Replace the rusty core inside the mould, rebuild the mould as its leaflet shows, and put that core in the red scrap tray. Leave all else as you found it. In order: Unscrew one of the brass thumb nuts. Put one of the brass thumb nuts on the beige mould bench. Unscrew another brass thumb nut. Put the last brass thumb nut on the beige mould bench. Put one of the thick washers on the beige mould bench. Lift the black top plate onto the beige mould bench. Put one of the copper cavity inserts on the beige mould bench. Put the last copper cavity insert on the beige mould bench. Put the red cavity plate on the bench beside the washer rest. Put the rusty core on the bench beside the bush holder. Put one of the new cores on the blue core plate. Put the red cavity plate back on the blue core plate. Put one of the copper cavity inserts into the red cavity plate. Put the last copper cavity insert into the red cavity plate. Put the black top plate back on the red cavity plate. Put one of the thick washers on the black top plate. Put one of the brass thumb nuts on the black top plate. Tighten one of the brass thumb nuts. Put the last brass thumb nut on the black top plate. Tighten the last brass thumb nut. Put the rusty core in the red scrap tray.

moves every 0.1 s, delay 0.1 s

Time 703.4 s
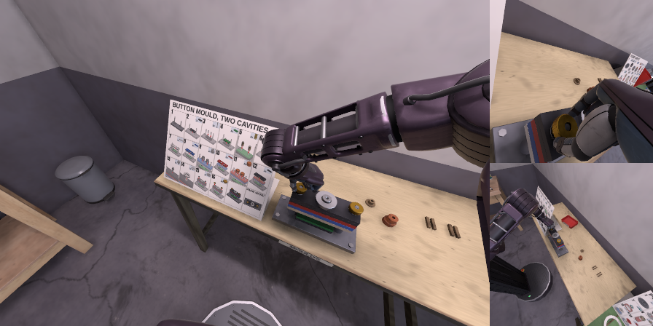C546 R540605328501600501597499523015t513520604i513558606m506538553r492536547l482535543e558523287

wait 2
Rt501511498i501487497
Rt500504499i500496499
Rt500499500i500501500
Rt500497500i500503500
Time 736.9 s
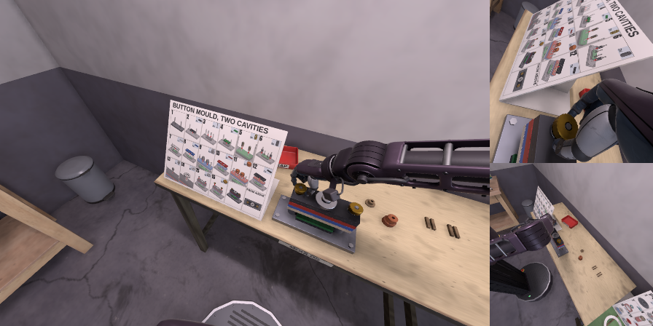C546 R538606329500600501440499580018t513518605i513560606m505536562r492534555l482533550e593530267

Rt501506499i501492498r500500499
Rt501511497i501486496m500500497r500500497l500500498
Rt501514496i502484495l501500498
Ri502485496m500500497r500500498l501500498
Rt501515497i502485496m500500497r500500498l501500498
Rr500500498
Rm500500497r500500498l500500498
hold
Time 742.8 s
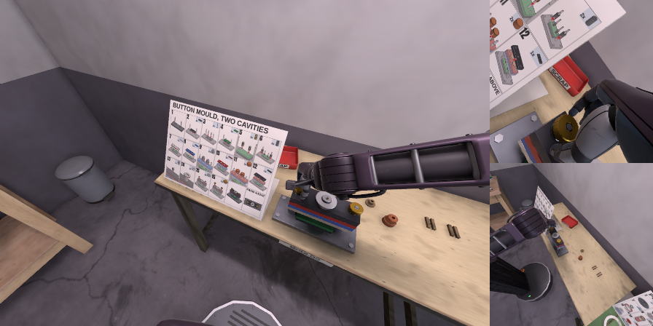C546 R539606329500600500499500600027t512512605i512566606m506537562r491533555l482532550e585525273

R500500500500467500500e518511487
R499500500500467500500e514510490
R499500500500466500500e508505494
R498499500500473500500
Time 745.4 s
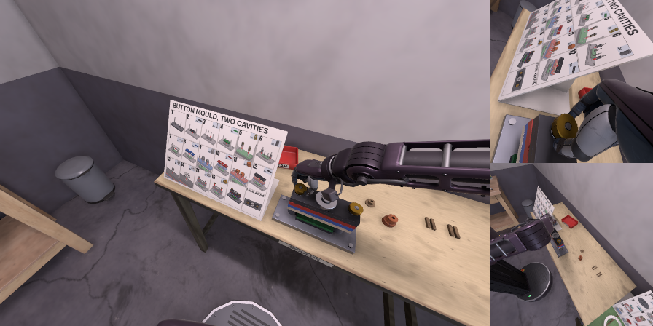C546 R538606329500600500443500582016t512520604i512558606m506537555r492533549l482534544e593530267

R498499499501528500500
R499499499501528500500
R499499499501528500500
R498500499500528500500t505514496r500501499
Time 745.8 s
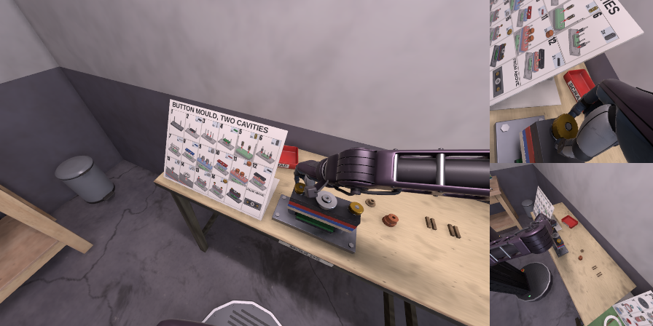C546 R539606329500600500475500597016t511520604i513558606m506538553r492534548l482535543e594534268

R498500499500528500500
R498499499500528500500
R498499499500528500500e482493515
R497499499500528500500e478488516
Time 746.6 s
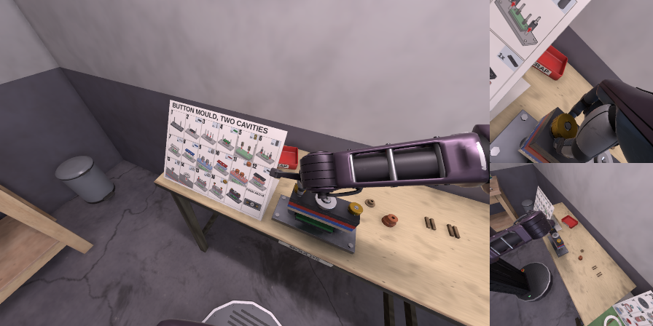C546 R540606329500600500545500589016t513519604i513558606m506538553r492535547l482535543e581530279

R498499500500528500500e467485512
R498500500500528500500e468488511
R497500500500528499500e466487510
R498499501500528500500e468489509
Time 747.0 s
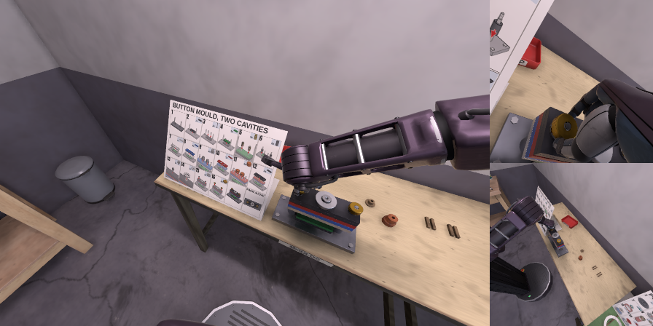C546 R540606328500600500574500567016t513519604i513557605m506538553r492535547l482535543e569524283

R498499501501528500500
R498500501501528500500e486508509
R498500501500526500500
R498500501500518500500e490505505
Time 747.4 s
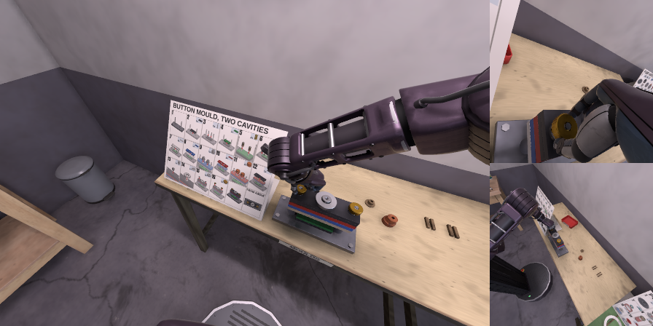C546 R540607328500600501593499536016t512519604i513557605m506538553r492535547l482535543e560523287

hold
hold
hold
hold
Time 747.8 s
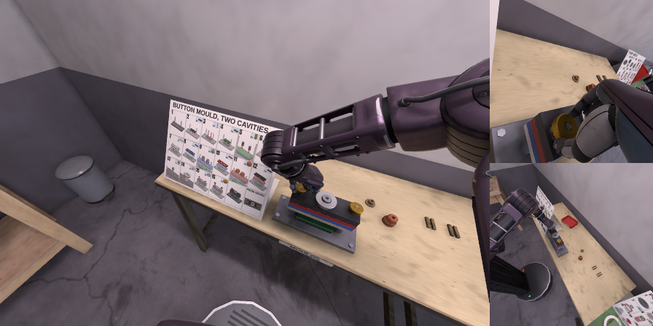C546 R540606328500600501598499521016t512519604i513557605m506538553r492535547l482535543e558523288

Rt503508499i501492498
Rt500501500i500500501
Rt500498500i500502500
Rt500496500i500504500
Rt501492500i500508499m500499502r500500501l500500501
Rm500500505l501498502
Rt500498500m500500505r500499505l500498504
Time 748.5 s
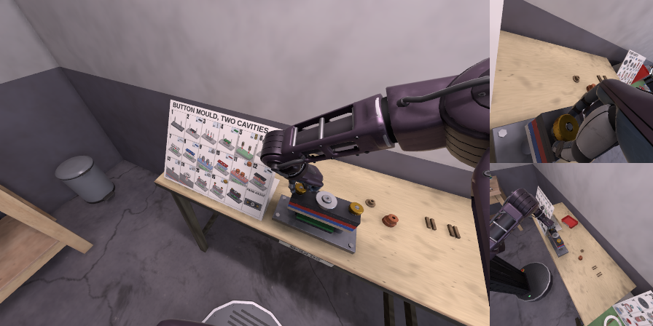C546 R540606328500600501598500521024t512514604i512563606m506538553r492535547l482535543e558524288

Ri500501500m500500505r500499504l500499503
R499499499500494500500t500501500m499499504
R499499500500482500500m499499504r500500502l500500501
R500499500500471500500l500500501
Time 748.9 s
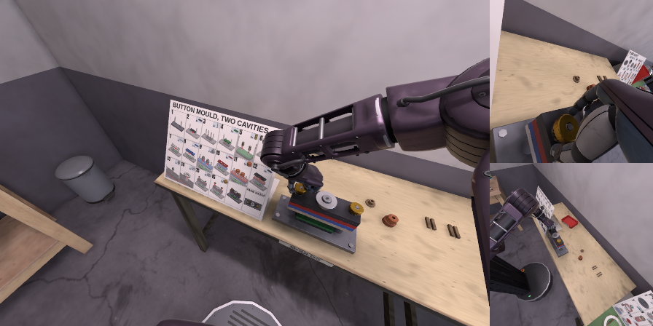C546 R540606328500600501597499523028t512512604i512567605m505537560r492534552l482533547e558523287

R500500499500467500500r500500502l500500501e515490490
R500500499500466500500r500500503l501500503
R499500499500467500500e523498489
R499500499500467500500e533508488
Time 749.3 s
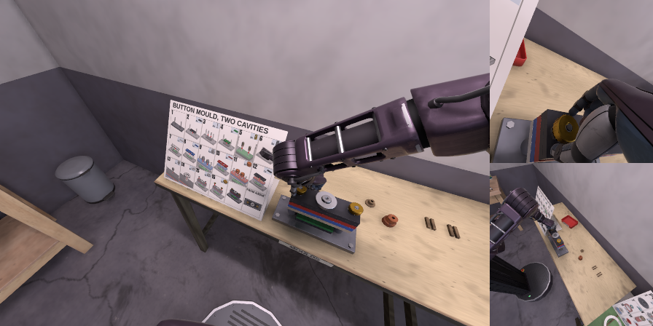C546 R540607329500600501580499560027t512512604i512567605m505536562r492534554l482533548e563520284

R499499499500467500500e539516487
R499499500500467500500
R499500500500467500500
R498500500500467500500
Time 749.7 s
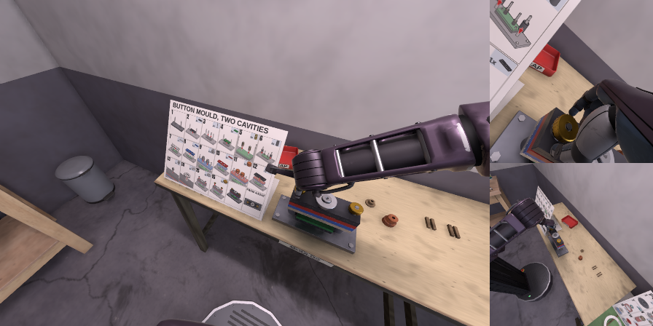C546 R540606329500600500547500588027t512512604i512567605m505536562r492534556l483533550e576524279

R499500499500467500500
R499499499500467500500e526510483
R500499499500467500500
R500499500500466500500e523512485
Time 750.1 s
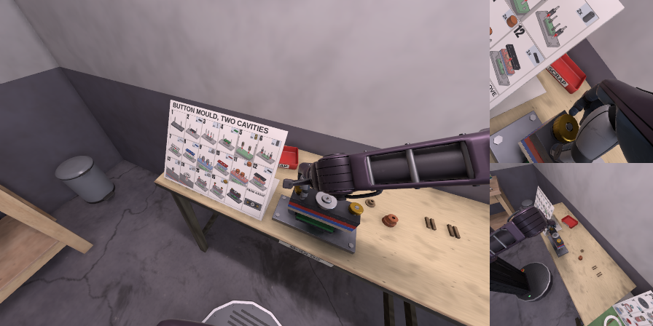C546 R539606329500600500505500600027t512512604i512567605m505536562r492534556l483533550e585525273

R499499500500466500500e517510487
R498500500500467500500e515511490
R498500500500466500500e507505494
R499499500500473500500
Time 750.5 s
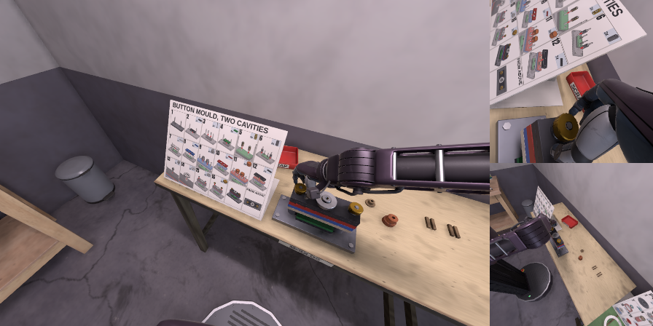C546 R539606329500600500461500592027t512512604i512567605m505536562r492534556l483533550e592529268

R499499501501485500500
hold
hold
R499500499t500505500i500495500
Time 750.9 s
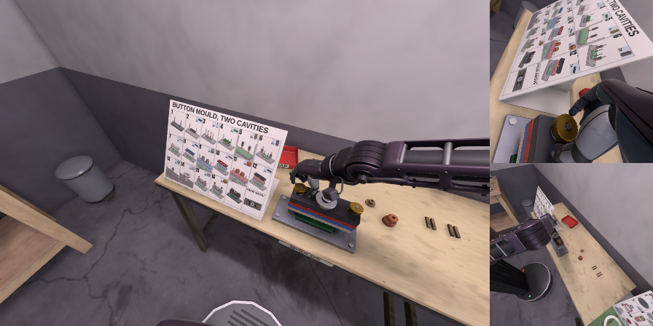C546 R538606329500600501440499580027t512512604i512567605m505536562r492534556l483533550e592529268

hold
Rt500505500i500495500
Rt500504500i500495500
Rt500504500i500495500
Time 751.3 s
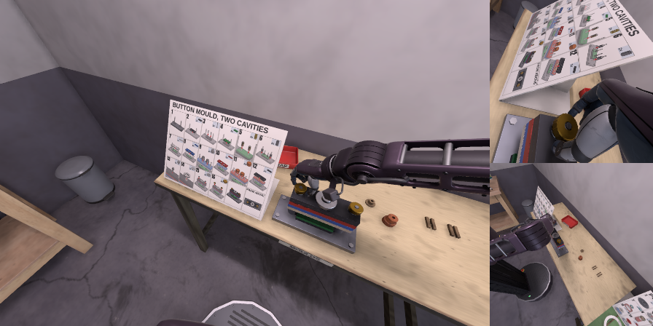C546 R539606329500600501441499580021t512516604i512563605m505536562r492534556l483533550e592529267

Ri500495500
Rt501500500i500499500
Rt501505499i501493498r500500499l500500499
Rt501511498i502488497m501500498r500500497l500500498
Rt501515497i502485496m501500497
Rr500500498l500500498
Rt501515496i502485496m500500497r500500498l500500498
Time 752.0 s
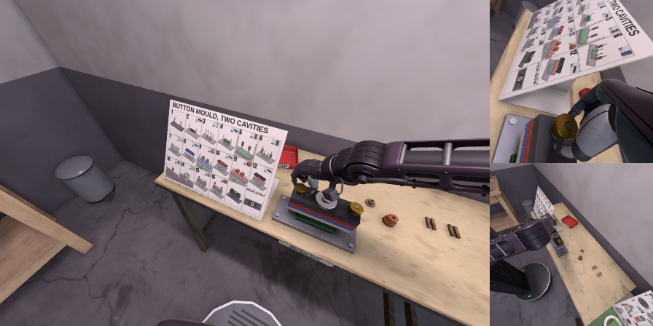C546 R539606329500600501441500580016t513519604i513558605m506536560r492534554l482533548e592529267

R498500499500499500500r500500498
Rm500500497r500500498l501500498
Rr500500498
R498500499500502500500
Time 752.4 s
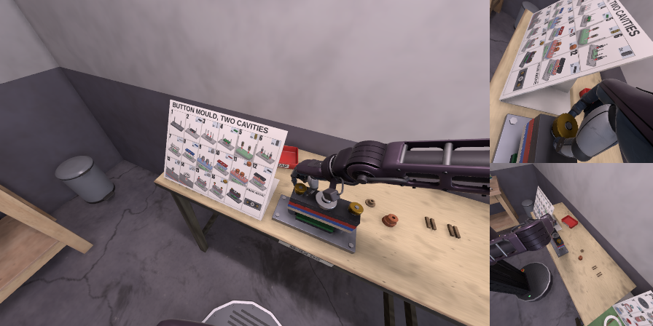C546 R538606329500600501440499580015t513520604i513558605m506536556r492534551l483533546e592529267

R498500499500510500500m500500498r500500498l500500498e503505500
R498500499500519500500
R499500500500526500500
R499500500500528500500m500501498r499501499l500501499
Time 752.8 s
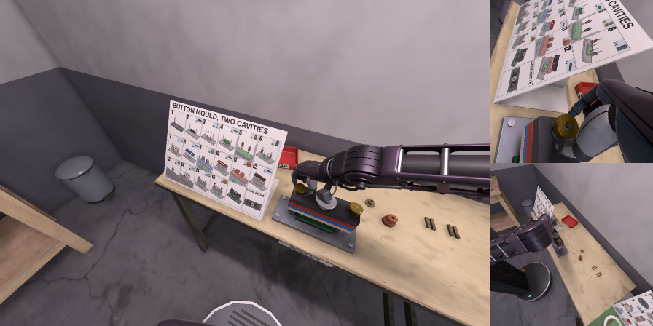C546 R538607329500600500453500588015t511520604i513559605m506536554r492534549l483533544e593531267

R499499500500528500500
R499500500501528500500
R499500500501528500500
R499500500500528500500t504514497r500501499l500501500
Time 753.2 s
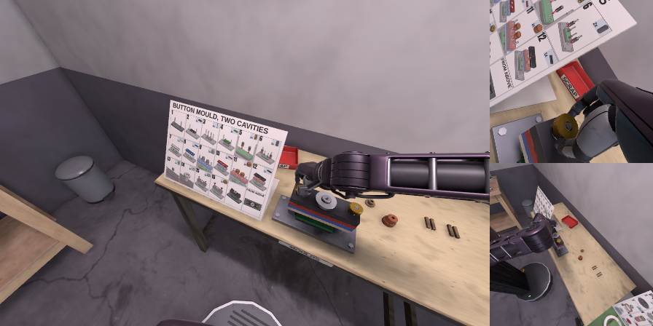C546 R539606329500600501489499599015t511520604i514558605m506537553r491535548l482534543e593535269

R499500500500527500500
R499500499500527499500e482494515
R498500499500527499500e477488516
R498500500500527500500e472481516
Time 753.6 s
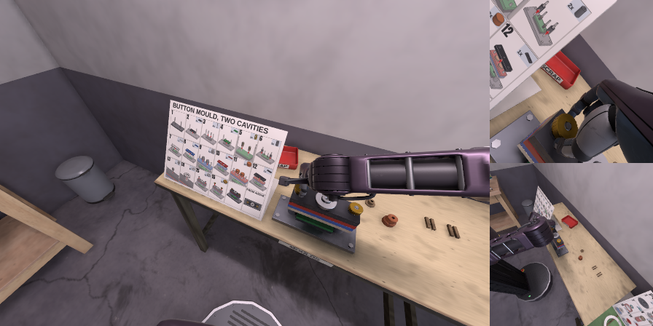C546 R540606329500600501524499597016t512520604i514558605m506537553r491536548l482535543e589536274

R498500500500528500500e468478515
R498499500500528500500e466477514
R498499500500528500500e467482513
R498499500500528500500e468484512
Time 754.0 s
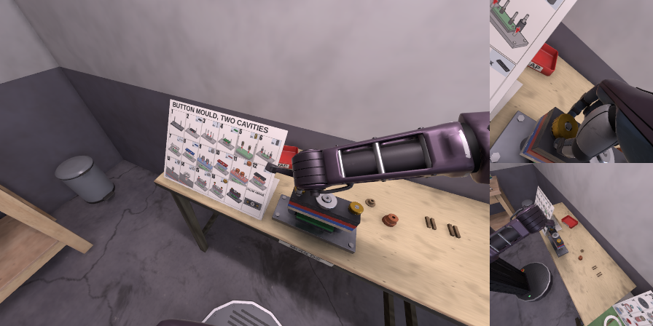C546 R540606329500600501558499582016t512520604i514558605m506537553r491536548l482535543e578528280

R498500500500527500500t505515496i501486496r500501499e469488511
R498500500500527500500e467487510
R499499500500527500500e468490508
R498499501500528500500
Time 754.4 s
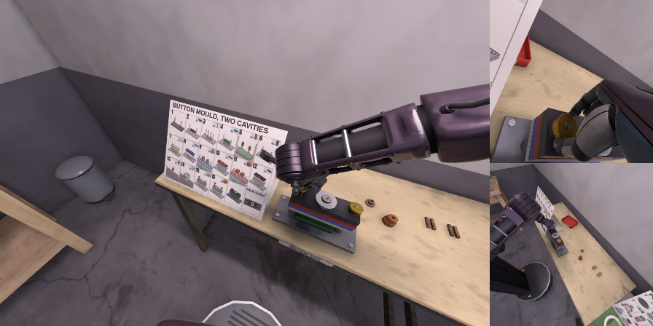C546 R540606328500600501583499556016t513520604i513558605m506537553r492536547l482535543e566523284

R498499501500528500500e486508509
R499500500500526500500e489508508
R499500500500517500500
hold
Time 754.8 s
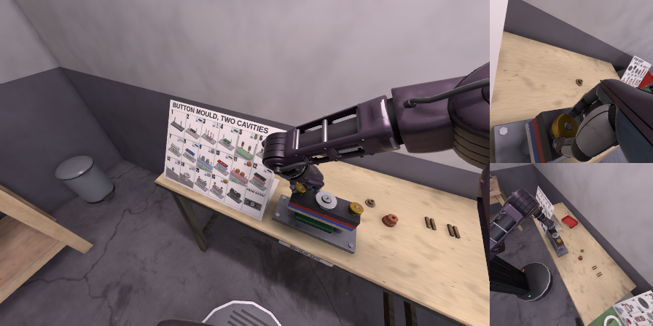C546 R540606328500600501597499524016t513519604i513558605m506537553r492536547l482535543e559523287

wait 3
Rt501508499i501493499
Rt500499500i500499500
Rt500498500i500502500
Rt501496500i500504500
Rt500494500i500507500m500499502r500500501l500500501
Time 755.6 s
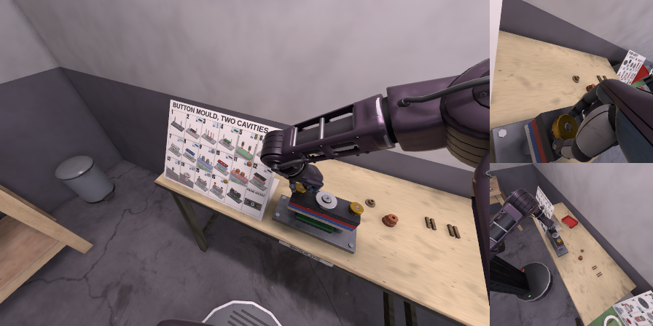C546 R540606328500600501598499521018t513518604i512559605m506537553r492536547l482535543e558524288

Rm500500505r500500503l500499503
Rm500500505r500499503l500499502
Rt500499500m500500505r500498505l500499504
R499499500499494500500m500500505r500498504
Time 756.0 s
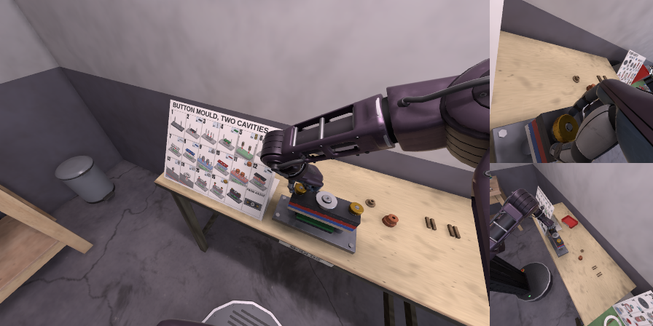C546 R540606328500600501598499521027t513512604i512566605m506537557r492536550l482534545e558524288

R499499500499482500500r500500503
R499499499500472500500r500500502l500500501e511490491
R500500498500467500500l500500501
R500500498500466500500r500499502l501499502
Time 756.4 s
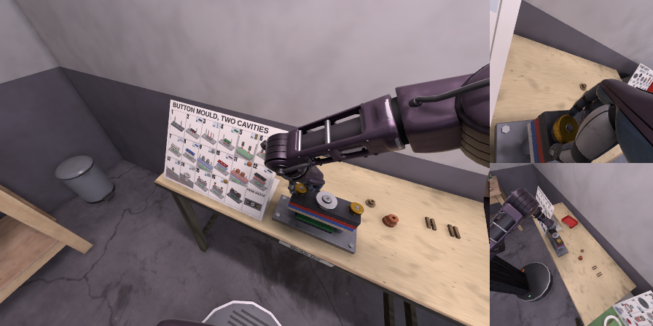C546 R540606328500600500592500540027t513512604i512566605m506537562r492535554l482533548e560522286

R499500499500466500500e525499489
R499500500500467500500e532507489
R499500500500467500500e538515488
R499500500500466500500
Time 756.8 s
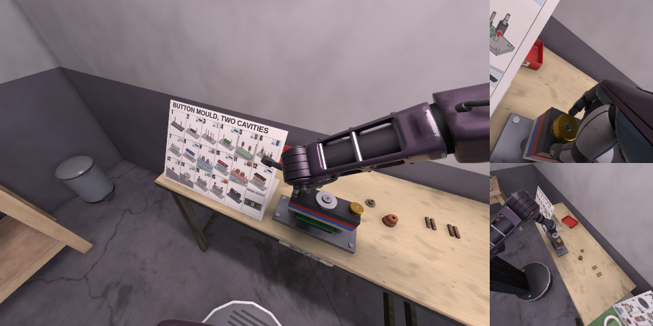C546 R540606329500600500565499576027t513512604i512566605m506537562r492534556l482532550e569521282

R499499499500467500500
R499499499500467500500
R499499500500467500500
R499499500500467500500e524507483
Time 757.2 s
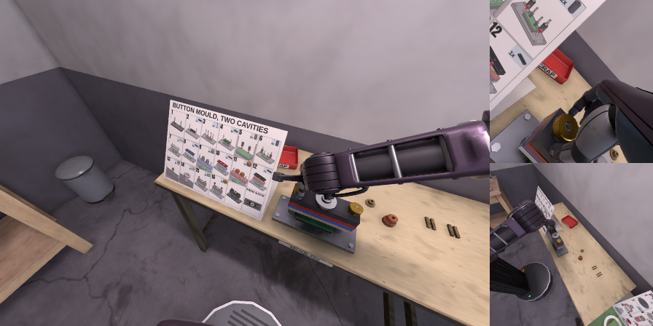C546 R539606329501600500526500596027t513512604i512566605m506537562r492534556l482532550e580524276

R499499500500467500500e525511484
R499500499500467500500e524514485
R499500500500467500500e518511487
R499500500500466500500e514510490
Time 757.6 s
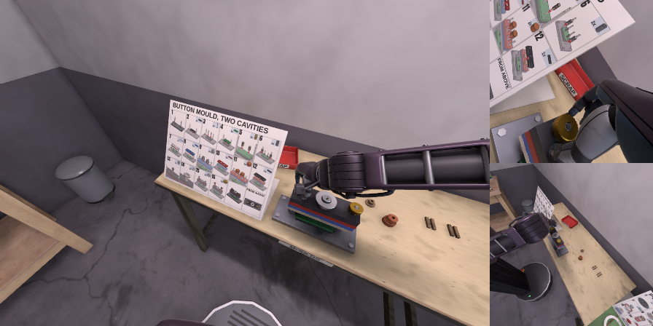C546 R539606329501600500483500598027t513512604i512566605m506537562r492534556l482532550e589527270

R499500500500466500500e508504494
R499499500500473500500
R499500501501485500500
hold
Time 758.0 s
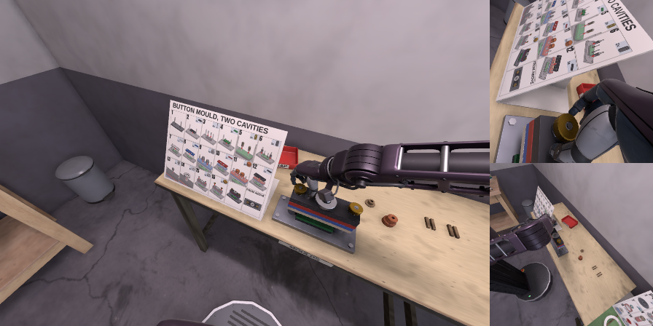C546 R538606329500600500444500583027t513512604i512566605m506537562r492534556l482532550e592530268

R498500499500499500500
Rt500505500i500495500
hold
Rt500505500i500495500
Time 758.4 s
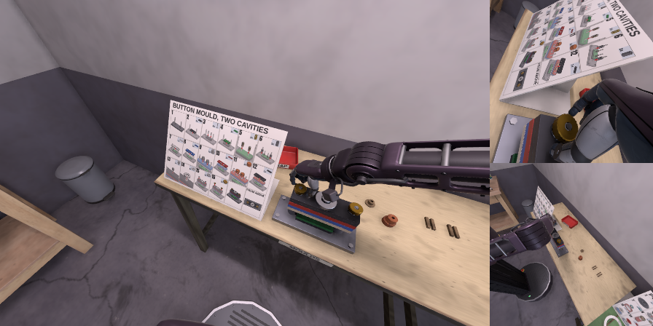C546 R538606329500600501440500580026t513513604i512565605m506537562r492534556l482532550e592529268

Rt500504500i500495500
Rt500504500i500495500
Rt499504500i500494500
Rt500502499i501496499
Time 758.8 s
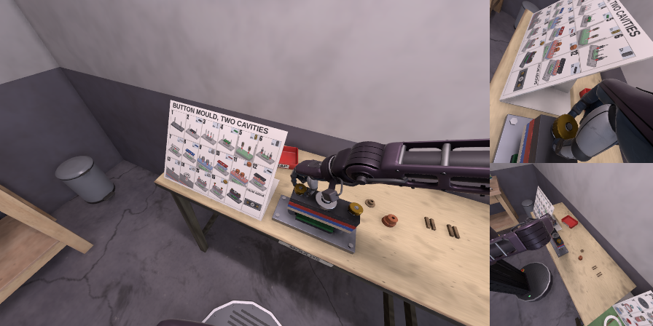C546 R538606329500600500440500580017t513518605i512559606m506537562r492534556l482532550e592529268

Rt501509498i502490497m500500499r500500498l500501499
Rt501515496i502484495m500500497l500500498
Rt501517496i502482495r500500497
Rt501517496m500500497l501500498
R499499500i503482495m500500497r500500498l501500498
Rr500500498
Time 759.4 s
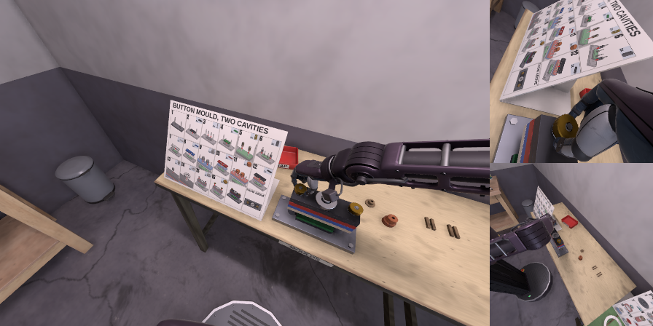C546 R538606329500600500440500580015t513520604i512558605m506537558r492534553l483533548e592529268

Rm500500497r500500498l500500498
hold
R499500499500502500500m500500498r500500498l500500498
R499500499500510500500e504506498
R499500499500519500500m500501498r500501498l500501498
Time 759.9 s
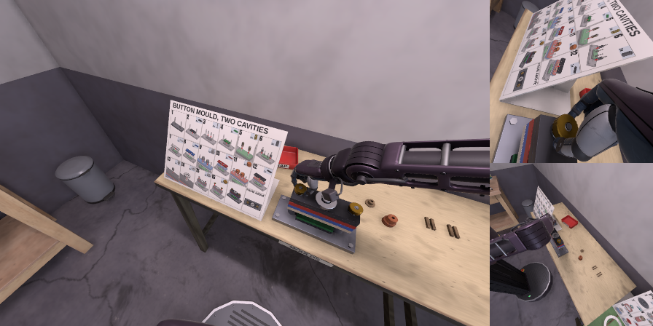C546 R538606329500600500441500580015t513520604i513558605m506537555r492533550l483533545e592529268

R499500499500526500500
R499499499500527500500
R500499500500528500500
R500500500501528500500t503517495r499501499l500501499
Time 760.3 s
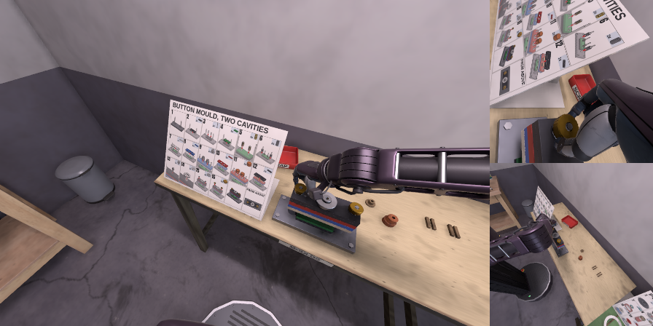C546 R539606329500600500466500594016t512520604i513558605m506538553r492534548l482534543e594533268

R499500500501528500500
R499500499500528500500
R499500500500527500500
R499500500500527500500r500501499e482495515
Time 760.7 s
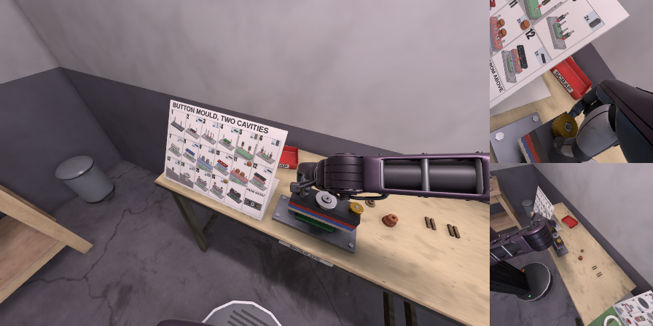C546 R539606329500600501502499600016t513520604i513558605m506538553r491535547l482535543e592536272

R499500499500527500500e478489516
R499500499500528500500e472482516
R498500499500528499500e468478516
R499499499500528499500e466478515
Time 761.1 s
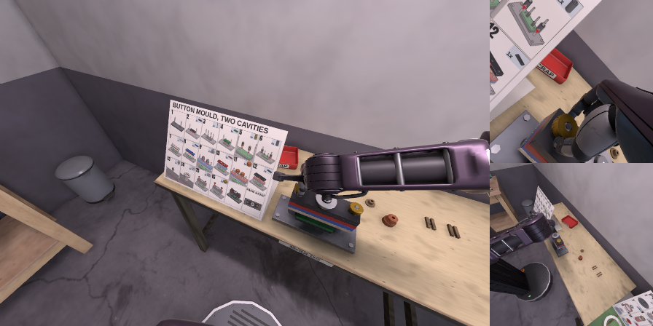C546 R540606329499600501538499593016t513520604i513558605m506538553r491536547l482535542e584532277

R499499499499527500500e467482513
R499500499500527500500e468484511
R499500499500527500500e469488510
R499499499500528500500e467487509
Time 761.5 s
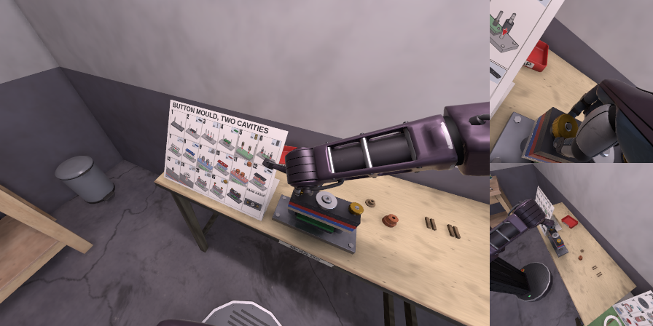C546 R540606328500600501568500573016t513520604i513558605m506538553r491536547l482535542e572525282

R499499499500528500500e469490508
R499499500500527500500
R499499500500527500500
R499500500500525500500
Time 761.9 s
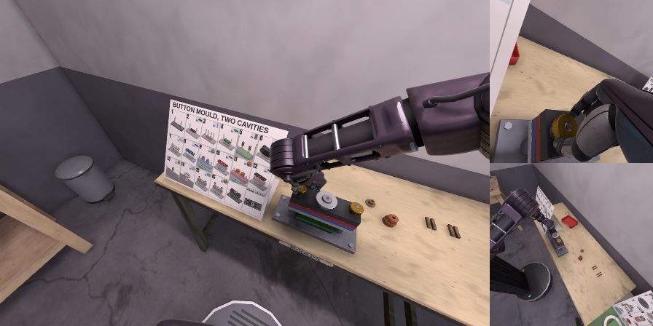C546 R540606328500600501590499544016t513520604i513558605m506538553r491536547l482535542e561521285

R499500499500517500500
Rt504517496
hold
hold
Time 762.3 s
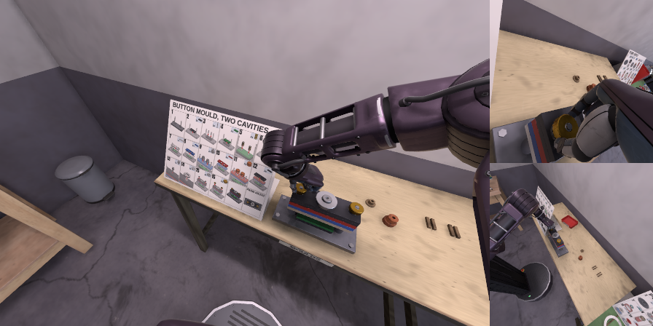C546 R540606328500600501598500521016t512520604i513558605m506538553r491536547l482535542e558523287

hold
Rt502509498i501491498
Rt499500500i500499500
Rt500498500i500502500
Rt500496500i500504500
Rt500493500i500508500m500499502r500500501l500500501
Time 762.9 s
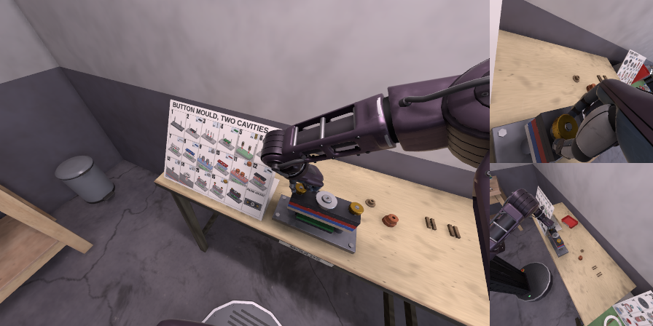C546 R540606328500600501598500521019t513518604i513560606m506538553r491536547l482535542e558523288

Rm500499505r500498505l500499502
Rt500497500i500504500r500499504l500498505
Rm499500505r500498504l500499503
R500499500500494500500m499500505r500500504
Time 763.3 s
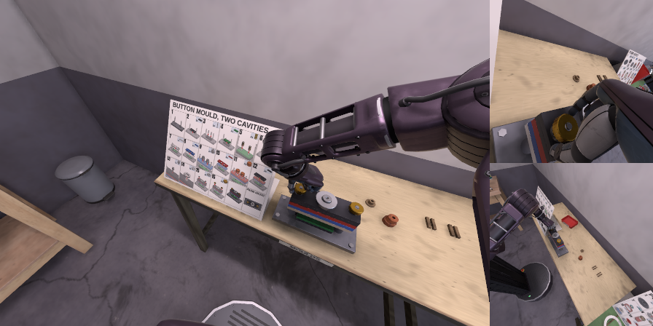C546 R540606328500600501598500521028t512512604i513567606m506537557r491534551l482533546e558524288

R499499500500482499500r500500504l501500501
R499499500500472499500r500500502
R499500499500467500500m500500501r500500501l500500501e513489490
R499500499500466500500r500500501l500500501
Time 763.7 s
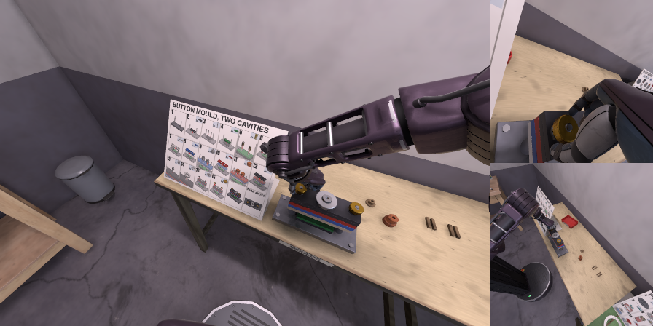C546 R540606328501600501589499545028t513512604i513567606m505537562r492534555l482533547e560522286

R499500499500466500500l500500501e524498489
R499500499500467500500l500500501e534508488
R499500499500467500500l500500501e541516487
R500500499500467500500l500500501
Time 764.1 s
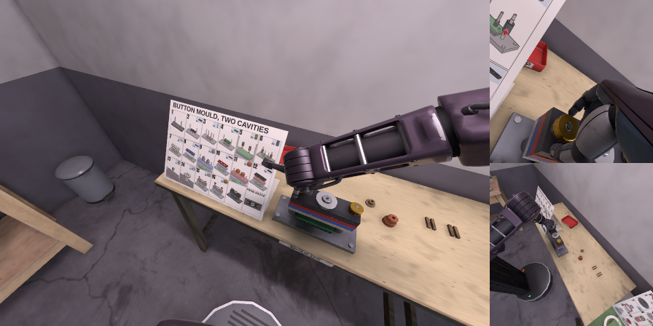C546 R540606329500600501561499579028t513512604i513567606m505537562r492534556l482533549e569521282

R499500500500466500500
R499499500500466500500l500500501
R499499500500467500500
R499499500500467500500e526509483
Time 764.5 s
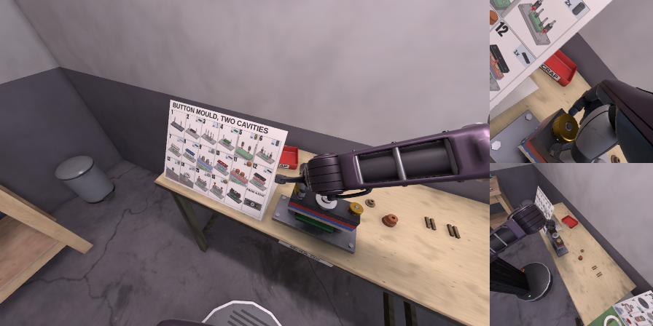C546 R539606329501600501521499598028t513512604i513567606m505537562r492534556l482533550e581524276

R499500500500467500500
R499500500500467500500e523512485
R499500500500467500500e518510487
R499500500499467500500e515511489
